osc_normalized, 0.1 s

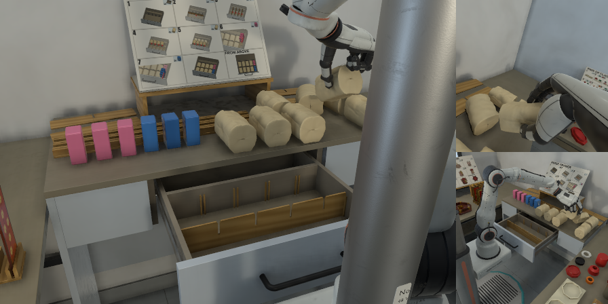R 644 -305 298, 32 -23 -92, 11 -95 28, 55, tips 21 25 176, 33 101 178, 9 102 178, -14 58 90, -30 56 81. Base. Camera -231 335 583, 85 -30 -44, -34 -94 -1

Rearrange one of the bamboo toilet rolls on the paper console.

[-0.005, 0.001, -0.050, 0.004, -0.007, -0.046, 0.44, 0.000, 0.000, 0.000, 0.000, 0.000, 0.000, 0.000, 0.000, 0.000, 0.000, 0.000, -0.009, 0.005, 0.002, -0.012, 0.000, 0.000, 0.000]
